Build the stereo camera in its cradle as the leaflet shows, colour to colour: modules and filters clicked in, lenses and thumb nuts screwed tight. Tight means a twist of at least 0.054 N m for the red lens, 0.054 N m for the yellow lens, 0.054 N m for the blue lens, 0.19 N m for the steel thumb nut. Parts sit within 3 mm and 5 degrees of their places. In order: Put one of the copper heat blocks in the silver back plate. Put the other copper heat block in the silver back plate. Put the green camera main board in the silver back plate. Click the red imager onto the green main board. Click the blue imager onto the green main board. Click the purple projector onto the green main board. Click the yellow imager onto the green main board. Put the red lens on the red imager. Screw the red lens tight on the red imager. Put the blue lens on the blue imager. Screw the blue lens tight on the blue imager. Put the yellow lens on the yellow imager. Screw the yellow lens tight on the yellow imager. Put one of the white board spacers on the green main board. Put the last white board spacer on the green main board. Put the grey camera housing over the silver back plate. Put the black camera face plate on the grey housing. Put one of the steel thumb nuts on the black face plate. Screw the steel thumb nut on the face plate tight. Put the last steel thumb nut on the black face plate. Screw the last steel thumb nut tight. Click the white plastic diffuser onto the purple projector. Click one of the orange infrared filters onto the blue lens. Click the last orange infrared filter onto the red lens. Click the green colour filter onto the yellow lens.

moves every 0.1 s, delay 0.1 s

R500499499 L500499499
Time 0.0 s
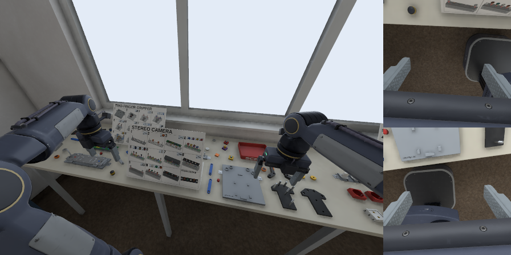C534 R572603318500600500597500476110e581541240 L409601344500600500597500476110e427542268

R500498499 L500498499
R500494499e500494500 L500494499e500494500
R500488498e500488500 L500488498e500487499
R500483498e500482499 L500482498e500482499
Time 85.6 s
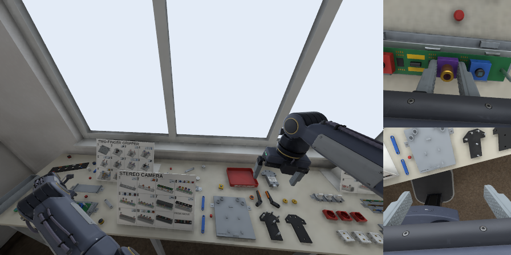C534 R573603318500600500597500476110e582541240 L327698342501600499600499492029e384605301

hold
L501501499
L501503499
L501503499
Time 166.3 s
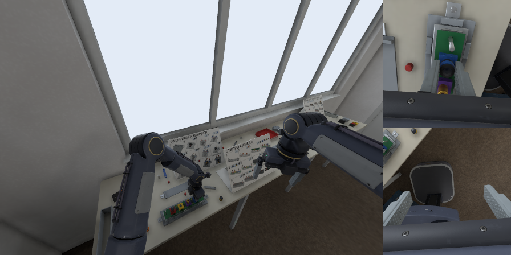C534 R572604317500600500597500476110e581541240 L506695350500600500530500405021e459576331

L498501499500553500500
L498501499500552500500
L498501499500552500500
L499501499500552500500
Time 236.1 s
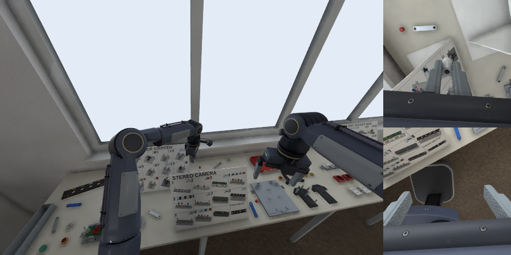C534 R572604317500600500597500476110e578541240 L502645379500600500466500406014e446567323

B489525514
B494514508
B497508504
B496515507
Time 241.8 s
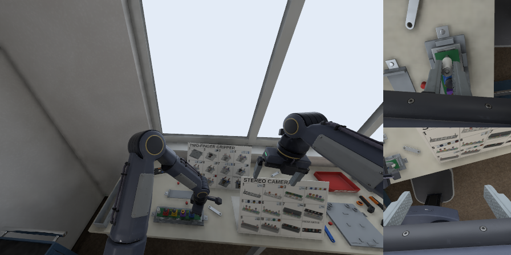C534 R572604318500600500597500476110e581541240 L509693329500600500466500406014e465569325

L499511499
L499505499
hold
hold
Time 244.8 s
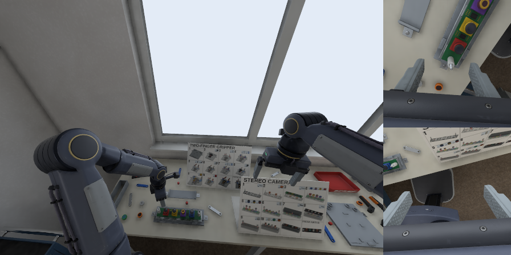C534 R572604318500600500597500476110e581541240 L455673340500600500536500407068e427552300

L445498513500475500500
L445498513500475501500
L444499513500474501500
L445500512500475500500
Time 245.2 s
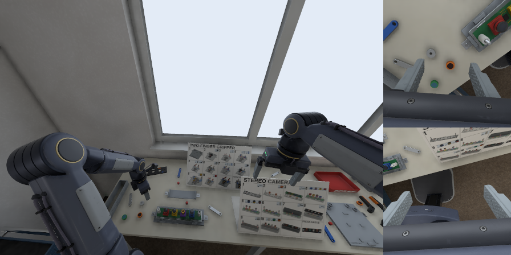C534 R572604318500600500597500476110e581541240 L430672346500600500568500427068e421553297

L443501511500474500500
L443501510500474501500
L444502510500475501500e484513506
L448502508501476501500
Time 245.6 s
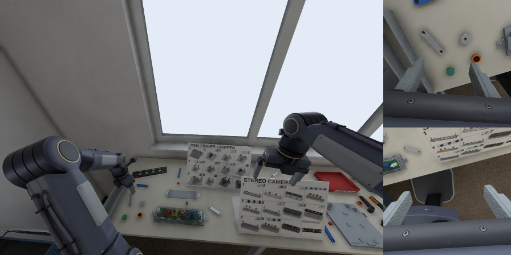C534 R572604318500600500597500476110e581541240 L406673352500600499591499459068e415558299

L453502506501479500500
L462502504500483500500
L474503502500488501500
L484503501500493501500
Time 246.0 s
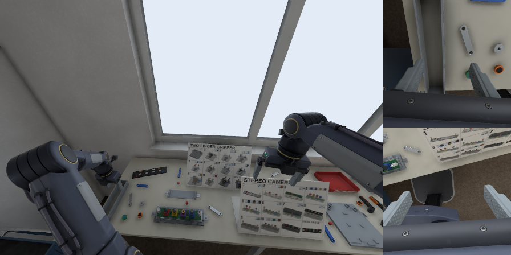C534 R572604318500600500597500476110e581541240 L387674355500600499599499488068e410564302

L493501499
L497500499501499500500
L500499499
hold
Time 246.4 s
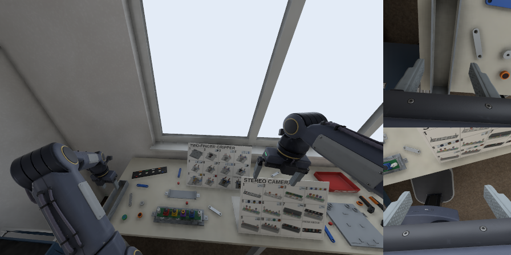C534 R572604318500600500597500476110e581541240 L383675355500600500600500492068e409564302

hold
hold
L502499499
hold
hold
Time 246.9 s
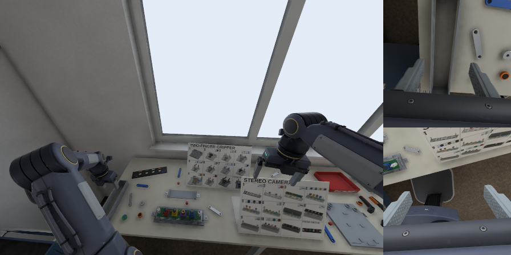C534 R572604318500600500597500476110e581541240 L384675355500600500600500492068e409564302

L501499498
hold
hold
L498510496
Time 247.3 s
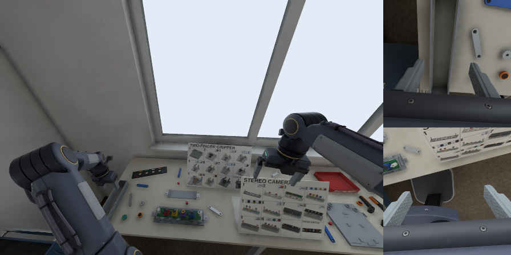C534 R572604318500600500597500476110e581541240 L384675355500600500600500492068e409564302

L497522493
L496531490
L495537489
L495538490
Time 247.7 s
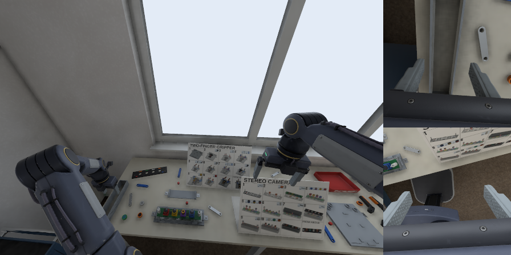C534 R572604318500600500597500476110e581541240 L382689351500600500600500492068e406571306

L497533494
L499526496
L501519498
L500509499
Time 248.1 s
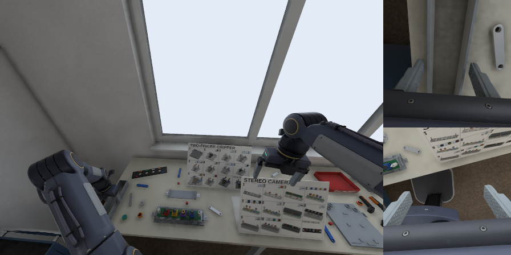C534 R572604318500600500597500476110e581541240 L381701350500600500600500492068e403578310

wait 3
L501499499500500500460
L501499499500500500460
L501499499500500500460
hold
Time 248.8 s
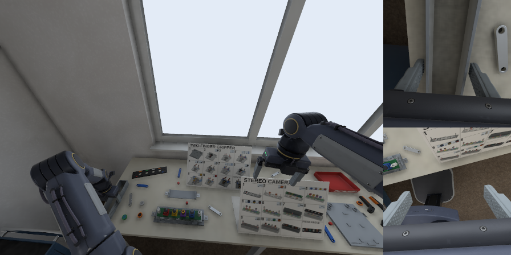C534 R572604318500600500597500476110e581541240 L381702350500600500600500492068e402579310

hold
L501499499500500500460
L500499499500500500490
L500499499500500500490
L500493499500500501490
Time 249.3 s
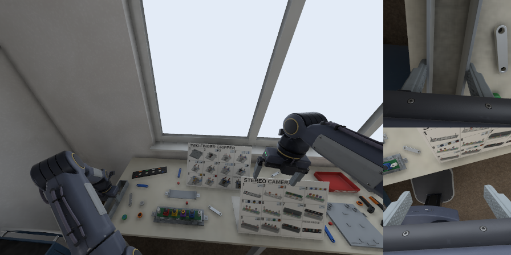C534 R572604318500600500597500476110e581541240 L381702350501600500600499492055e402579310

L501482499
L501470500
L501461499
L501461499
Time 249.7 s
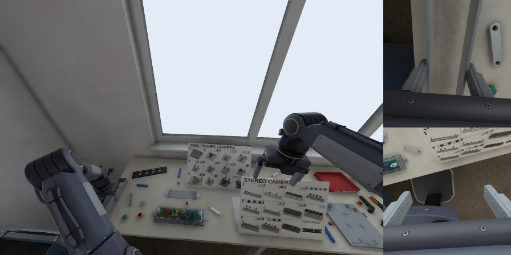C534 R573604318500600500597500476110e581541240 L381691350500600500600500492055e405571306

L501471499
L501484500
L500492500
hold
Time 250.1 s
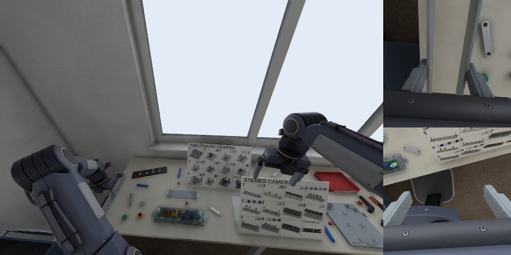C534 R572604318500600500597500476110e581541240 L381683350500600500600500492055e407567303

hold
hold
L510491499500501500500
L521484500500503500500
L537482501500507500500
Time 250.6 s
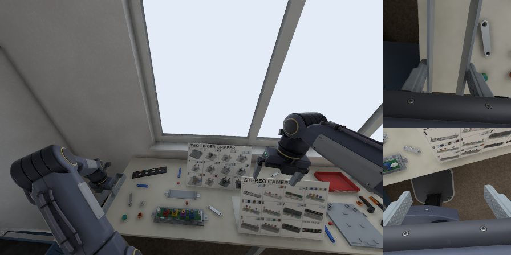C534 R573604318500600500597500476110e582541240 L384681350500600500600500491055e410564302

L551484501500512500500
L556487500500515500500
L558488499500517499500
L559489497500520499500
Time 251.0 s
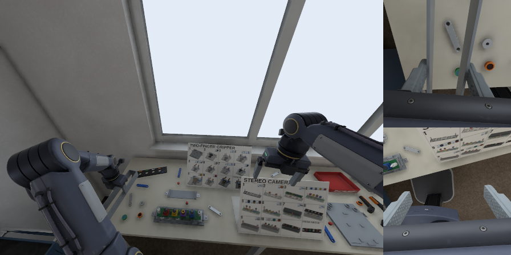C534 R572604318500600500597500476110e581541240 L406675351500600500596500472055e418557299

L558491494500522500500
L559492492500526500500
L559492489500529500500
L556493486500530499500
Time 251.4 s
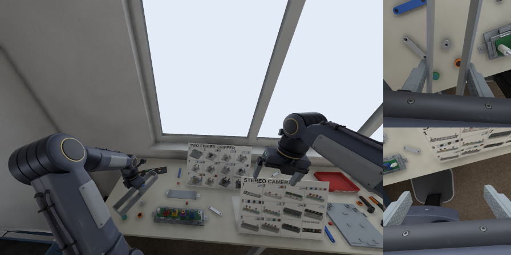C534 R572604318500600500597500476110e581541240 L431672348499600500579501439055e424552298

L556495483500531499500
L556496482500531500500e509499504
L557497481500532500500e511501508
L555499480500531500500
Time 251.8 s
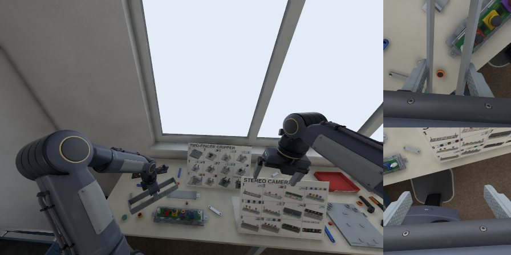C534 R572604318500600500597500476110e581541240 L456670341499600500542501409055e429551299

L552501480500529499500
L545503482499525499500
L535504486500519500500
L523505491500512500500
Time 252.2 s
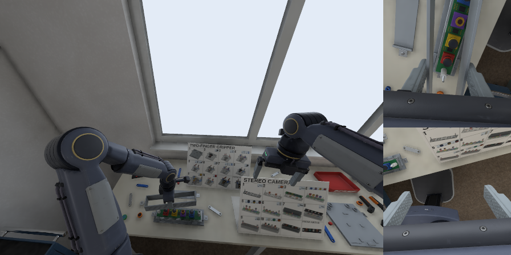C534 R572604318500600500597500476110e581541240 L476671333499600500502500400055e436552305

L515505494500508499500
L507503497
hold
L500499499500500500500
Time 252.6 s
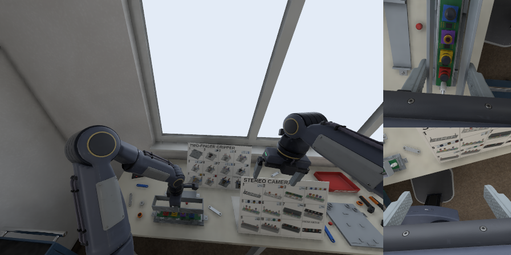C534 R572604318500600500597500476110e581541240 L482673331500600500492500400055e439554308

hold
L499500499
L498509499
L497519499
L498524499
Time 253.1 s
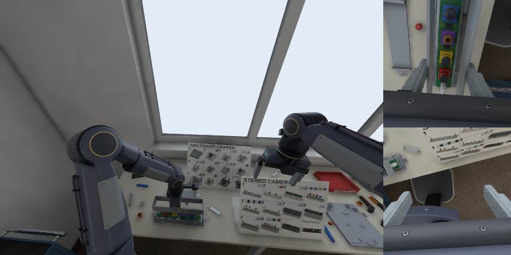C534 R572604318500600500597500476110e581541240 L482677331500600500492500400055e441556311

L499526499
L500526499
L500526499
L500521499
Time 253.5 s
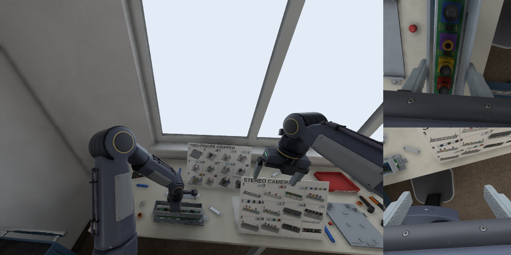C534 R572604318500600500597500476110e581541240 L482689331500600500492500400055e447562320

L500515499
L500511499
L499508499
L499504499
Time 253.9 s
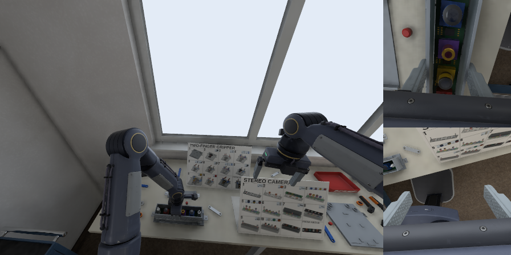C534 R572604318500600500597500476110e581541240 L481696331500600500492500400055e452566323

hold
hold
L500501499500501500514
L500501499500501500508
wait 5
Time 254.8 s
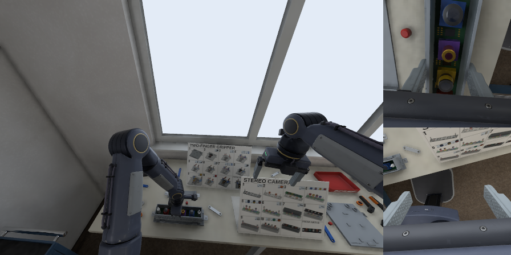C534 R572604318500600500597500476110e581541240 L482697331500600500492500400055e451566324

hold
hold
hold
hold
hold
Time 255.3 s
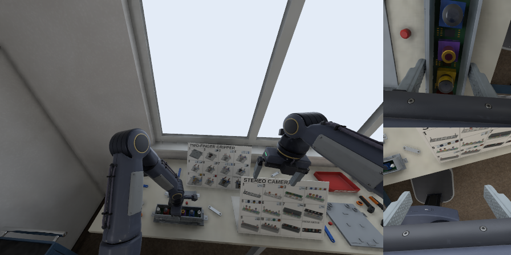C534 R572604318500600500597500476110e581541240 L482697331500600500491500400063e452566324

hold
hold
L498500499
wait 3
L500489499500500500503
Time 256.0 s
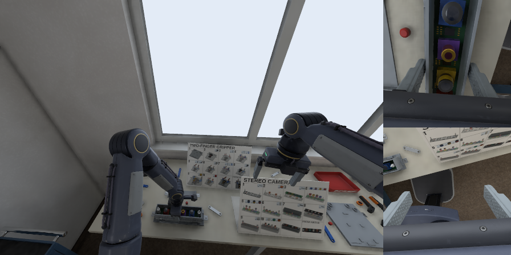C534 R572604318500600500597500476110e581541240 L481697331500600500491500400063e452566324

L500479500
L498477501
L495480506
L487483519500499500500
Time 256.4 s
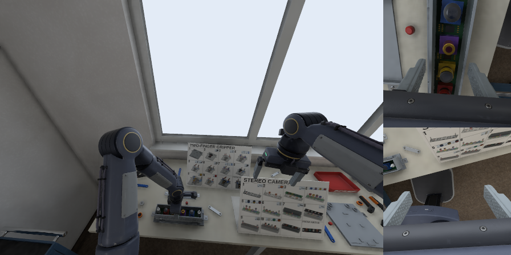C534 R572604318500600500597500476110e581541240 L481689332500600500491500400066e444561318

L479485533
L474488541500498500500
L472490544500497500500
L472491547500496500500
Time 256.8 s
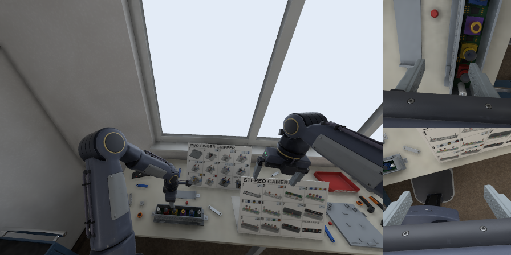C534 R572604318500600500597500476110e581541240 L472683347500600500494499400066e433563317

L472493548501496500500
L471495548501495500500
L471496547500494500500
L469497546500494501500
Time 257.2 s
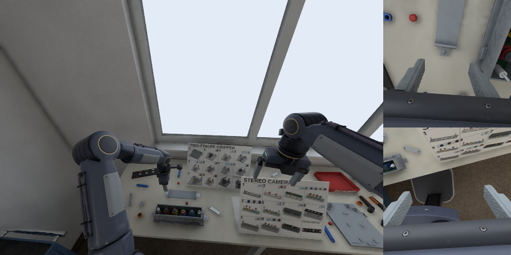C534 R572604318500600500597500476110e581541240 L459680368500600499501499400066e428570321

L468499543501494501500
L465501541501494500500
L462502539501494500500
L459504537501494500500
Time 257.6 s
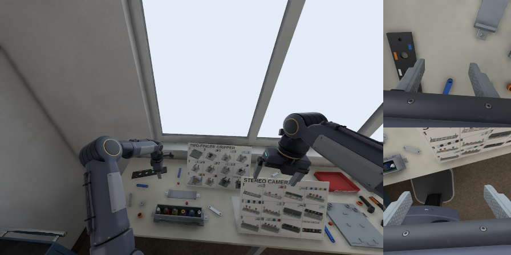C534 R572604317500600500597500476110e581541239 L444681388500600499510499401066e424580326

L458506534501494500500
L459508529501495501500
L464509523501496501500
L474509515
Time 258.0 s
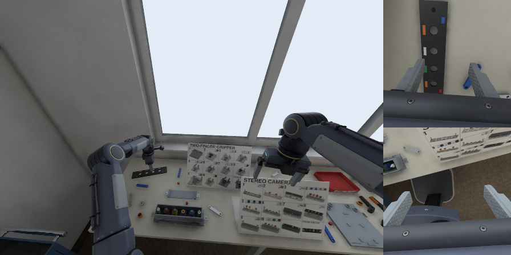C534 R572604317500600500597500476110e581541239 L427684402500600500518500402066e422593332

L485508508
L493504503
hold
L500499499500499500500
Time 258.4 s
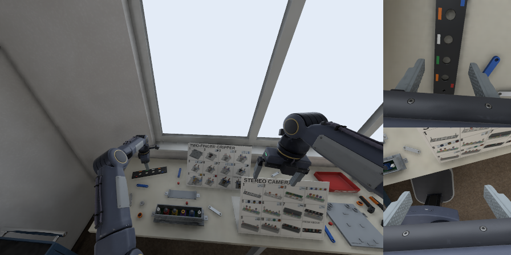C534 R572604317500600500597500476110e581541239 L421687406500600500519500402066e421597333

hold
hold
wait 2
L501498499
hold
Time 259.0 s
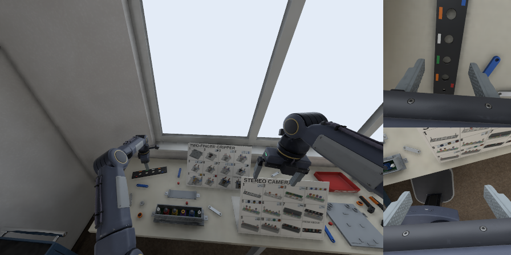C534 R572604317500600500597500476110e581541239 L421687406500600500520500402066e422598333

hold
hold
L501507498
L501516498
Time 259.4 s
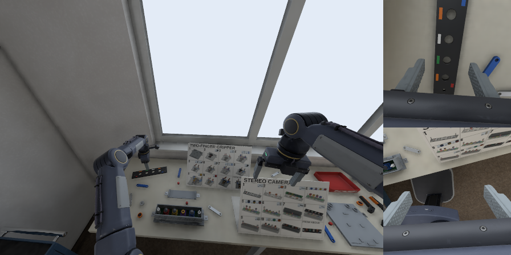C534 R572604317500600500597500476110e581541239 L421688406500600500520500402066e422598333

L500524498
L499530498
L500531498
L501528498e499522504
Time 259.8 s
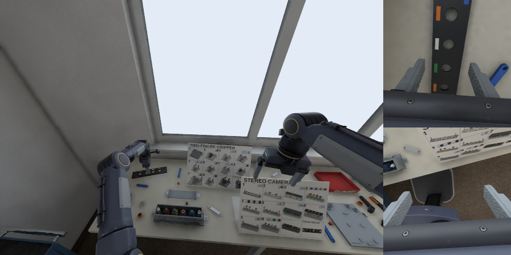C534 R572604317500600500597500476110e581541239 L421701405500600499520499402066e422606335

L501520498
L500513498
L500505499
L500501499
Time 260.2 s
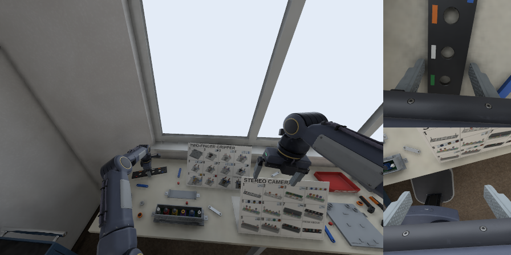C534 R572604317500600500597500476110e581541239 L421707405500600500520500402066e421611336

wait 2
L501499499500500500460
L501499499500500500460
L501499499500500500460
L500499499500500500460
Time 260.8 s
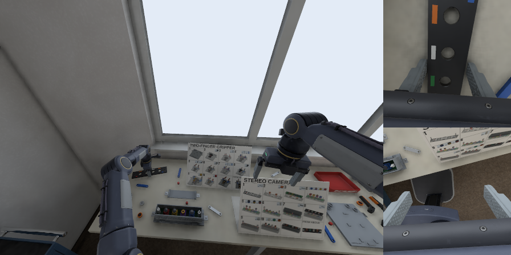C534 R572604317500600500597500476110e581541239 L421707405500600500520500402055e422611336

L500499499500500500490
L500499499501500501490
L500497499501500501490
L500488499500500500500
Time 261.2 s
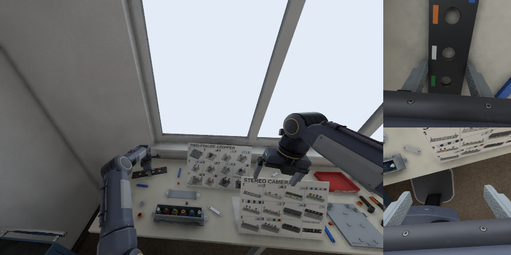C534 R572604317500600500597500476110e581541239 L421707405500600500520500402055e421610336

L500476499
L501464499
L501459499
L500465499
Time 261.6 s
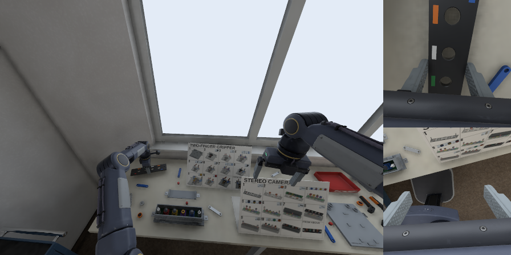C534 R572604317500600500597500476110e581541239 L421694405500600500520500402055e421601334

L501477499
L501489499
hold
L500498499
